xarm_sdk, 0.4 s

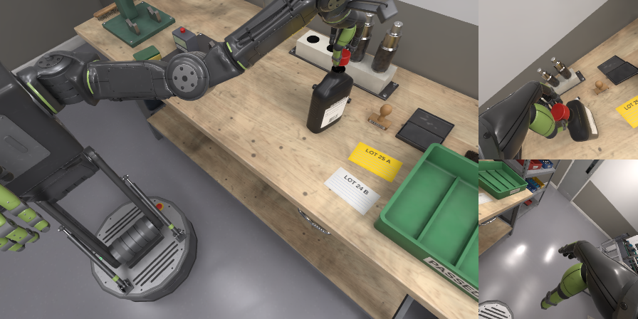R 358 50 515, 0 0 -100, 100 0 0, 96, tips 15 -12 123, 21 106 124, 4 106 125, -13 107 122, -28 104 102. L 472 715 403, 2 -1 -100, 5 -100 1, 31, tips 15 -24 124, 22 -70 125, 4 -70 126, -12 -63 122, -27 -65 109. Camera 701 176 834, -42 33 -85, 72 69 -9
right.set_servo_cartesian([358.2, 49.6, 514.6, -179.9, 0.1, 89.9])
right.set_gripper_position(850)
right.move_thumb(14.9, -11.9, 123.1)
right.move_index(21.1, 105.6, 124.2)
right.move_middle(3.9, 106.2, 125.3)
right.move_ring(-12.6, 106.7, 121.6)
right.move_little(-28.2, 104.3, 102.2)
left.set_servo_cartesian([471.9, 715.4, 402.9, 179.3, -1.1, 2.7])
left.set_gripper_position(273)
left.move_thumb(14.6, -23.8, 124.0)
left.move_index(21.7, -69.6, 125.4)
left.move_middle(3.5, -69.7, 125.7)
left.move_ring(-12.4, -63.2, 121.6)
left.move_little(-27.2, -65.0, 109.0)

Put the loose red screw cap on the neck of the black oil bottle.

right.set_servo_cartesian([358.0, 49.3, 514.7, -179.9, 0.1, 89.9])
left.set_servo_cartesian([471.9, 716.0, 398.8, 179.3, -1.1, 2.7])
left.set_gripper_position(143)
left.move_thumb(17.3, -53.8, 113.9)
left.move_index(20.8, -51.3, 120.3)
left.move_middle(4.6, -58.1, 121.4)
left.move_ring(-12.4, -63.1, 121.6)
left.move_little(-27.2, -64.9, 109.0)
